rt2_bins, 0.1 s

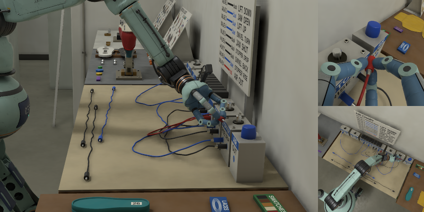R 661 -369 909, 45 -83 -35, -89 -37 -26, 9, tips 0 -14 146, 11 5 145, -9 6 145. Base. Camera 401 -1763 1344, 7 96 -28, 100 -6 2

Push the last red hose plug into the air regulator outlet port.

0 122 122 129 121 132 138 255 128 128 128 128 128 128 128 128 128 128 128 128
